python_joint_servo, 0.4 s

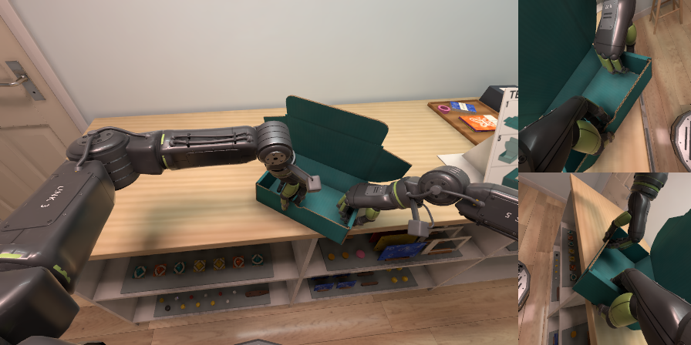R joints 79 54 -95 103 -81 42 150, 461 -154 871, 1 2 -100, 34 94 2, 4, tips 16 39 123, 20 58 124, 4 58 124, -12 58 121, -28 59 108. L joints 79 25 -85 99 68 -73 33, 461 14 898, -19 19 -96, -71 65 27, 0, tips 18 -37 124, 26 -54 125, 5 -47 122, -12 -46 120, -28 -51 109. Torso joints 411. Base. Head 12 46. Camera 101 15 1381, 68 14 -72, 20 -98 0
right.servo_j([1.385, 0.951, -1.666, 1.797, -1.416, 0.741, 2.623])
right.gripper.move(0.004)
right.move_thumb(0.016, 0.039, 0.123)
right.move_index(0.020, 0.058, 0.124)
right.move_middle(0.004, 0.058, 0.124)
right.move_ring(-0.012, 0.058, 0.121)
right.move_little(-0.028, 0.059, 0.108)
left.servo_j([1.370, 0.429, -1.490, 1.726, 1.179, -1.279, 0.577])
left.gripper.move(0.000)
left.move_thumb(0.018, -0.037, 0.124)
left.move_index(0.026, -0.054, 0.125)
left.move_middle(0.005, -0.047, 0.122)
left.move_ring(-0.012, -0.046, 0.120)
left.move_little(-0.028, -0.051, 0.109)
torso.move(0.411)
base.move(0.000, 0.000, 0.000)
head.move(0.201, 0.801)

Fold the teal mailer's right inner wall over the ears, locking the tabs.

right.servo_j([1.401, 0.930, -1.682, 1.789, -1.447, 0.767, 2.660])
right.gripper.move(0.000)
right.move_thumb(0.018, 0.053, 0.118)
right.move_index(0.020, 0.051, 0.122)
right.move_middle(0.004, 0.056, 0.123)
right.move_ring(-0.012, 0.056, 0.119)
right.move_little(-0.027, 0.059, 0.109)
left.servo_j([1.367, 0.424, -1.492, 1.717, 1.195, -1.277, 0.559])
left.move_thumb(0.015, -0.065, 0.111)
left.move_index(0.020, -0.038, 0.117)
left.move_middle(0.005, -0.046, 0.122)
left.move_ring(-0.012, -0.045, 0.120)
head.move(0.200, 0.800)
